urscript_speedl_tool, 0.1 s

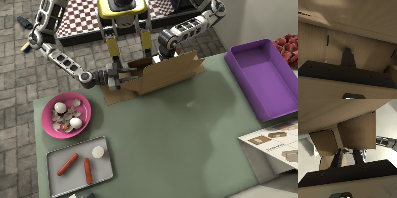R -35 621 353, 98 5 20, -20 -4 98, 31. L 106 682 386, 6 98 -19, -93 -1 -36, 0. Base. Camera 1498, 4 94 35, 100 -4 0

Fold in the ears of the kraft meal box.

speedl(in_tool([0.014, 0.001, 0.006, 0.01, -0.01, 0.05]), a=5) # right
rq_move(184) # right
speedl(in_tool([0.000, 0.000, 0.000, 0.00, 0.00, 0.00]), a=5) # left
rq_move(255) # left
set_base([0.000, 0.000, 0.00])
